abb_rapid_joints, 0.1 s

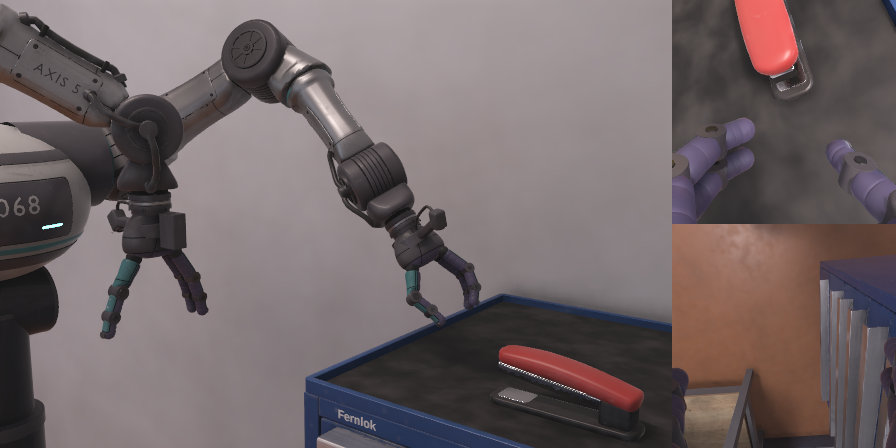R joints 134 -4 46 89 -34 -59 -33, 326 10 112, 0 0 -100, 0 100 0, 83, tips 0 -50 96, 8 49 97, -8 49 97. L joints 132 25 7 88 112 12 -75, 485 282 89, 62 5 -78, -34 -88 -32, 32, tips 0 25 96, 8 -18 97, -8 -18 97. Torso joints 407. Camera 872 -382 307, -63 76 -17, 77 64 0
T_ROB_R: MoveAbsJ [134.1,-4.0,45.6,88.7,-34.2,-58.5,-33.1], vmax, fine, tool0;
T_ROB_R: g_MoveTo 83.2;
T_ROB_R: Set_thumb [0.0,-49.8,96.1];
T_ROB_R: Set_index [7.6,49.0,96.9];
T_ROB_R: Set_middle [-7.6,49.0,96.9];
T_ROB_L: MoveAbsJ [132.1,24.9,6.9,87.6,111.8,11.8,-74.7], vmax, fine, tool0;
T_ROB_L: g_MoveTo 31.9;
T_ROB_L: Set_thumb [0.0,24.8,96.3];
T_ROB_L: Set_index [7.6,-18.4,97.0];
T_ROB_L: Set_middle [-7.6,-18.4,97.0];
Set_torso [407.0];

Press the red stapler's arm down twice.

T_ROB_R: MoveAbsJ [134.0,-4.1,45.5,88.7,-34.3,-58.4,-33.1], vmax, fine, tool0;
T_ROB_L: MoveAbsJ [127.3,24.7,9.5,80.9,108.3,9.6,-74.9], vmax, fine, tool0;
T_ROB_L: g_MoveTo 22.4;
T_ROB_L: Set_thumb [0.0,19.8,96.3];
T_ROB_L: Set_index [7.6,-12.4,97.0];
T_ROB_L: Set_middle [-7.6,-12.4,97.0];
Set_torso [407.8];
